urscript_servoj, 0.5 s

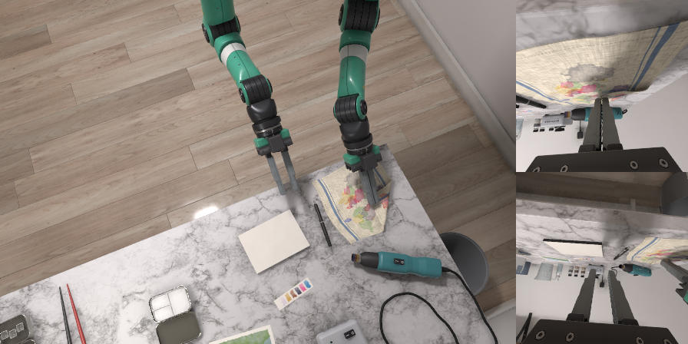R joints 0 -4 113 -1 -49 0, 454 -201 84, 86 -1 -50, 0 100 -1, 22. L joints -30 30 57 -35 -45 47, 550 -2 23, 79 2 -61, -2 100 0, 1. Torso joints 299. Base. Camera 691 -378 989, -31 13 -94, 38 92 0
servoj([-0.0019, -0.0741, 1.9799, -0.0122, -0.8615, 0.0030]) # right
rq_move(184) # right
servoj([-0.5201, 0.5189, 0.9951, -0.6156, -0.7791, 0.8178]) # left
rq_move(251) # left
set_torso([0.299])
set_base([0.000, 0.000, 0.0000])

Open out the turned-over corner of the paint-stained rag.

servoj([-0.5200, 0.5067, 1.0461, -0.6118, -0.8004, 0.7973]) # left
rq_move(249) # left
